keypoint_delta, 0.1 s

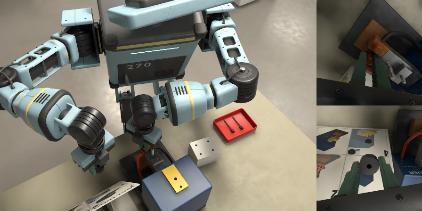R -159 839 429, -1 100 0, 67 1 74, 33. L -30 951 563, 0 100 0, 84 0 -55, 12. Base. Camera 1091, 1 79 62, 100 -2 0

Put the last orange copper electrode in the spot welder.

R500500500506500507494500493 L500500499513500493489500508
